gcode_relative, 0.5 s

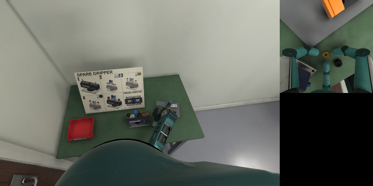R 380 -253 7, 0 0 -100, -100 2 0, 41, tips 0 -30 137, 24 14 137, -24 14 137. Base. Camera 98 -23 845, 54 -18 -82, -32 -95 0

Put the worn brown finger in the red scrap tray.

G91 G1 X0.3 Y1.4 Z60.0 A0.0 B0.0 C0.0 S39.6
M100 (thumb) 0.0 1.3 0.1
